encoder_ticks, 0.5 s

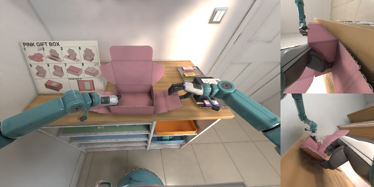R joints 36 55 -31 94 135 -56 -80, 493 -196 68, 17 66 -73, 18 71 68, 31, tips 15 23 124, 21 69 126, 4 70 125. L joints 54 53 -62 119 50 -37 -44, 522 129 20, 72 -4 -69, 5 100 -1, 0, tips 12 -39 124, 21 -50 125, 2 -51 124. Torso joints 259. Base. Camera 166 -4 452, 67 -3 -74, -4 -100 0
2463,2669,1693,3115,3588,1412,1136,31,15,23,124,21,69,126,4,70,125,2665,2653,1339,3403,2611,1625,1546,0,12,-39,124,21,-50,125,2,-51,124,259,0,0,2048

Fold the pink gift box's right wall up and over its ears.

2460,2668,1696,3120,3590,1415,1138,21,15,22,124,21,56,126,4,58,126,2644,2654,1335,3398,2585,1645,1543,0,20,-71,107,18,-29,114,4,-41,119,258,0,0,2048
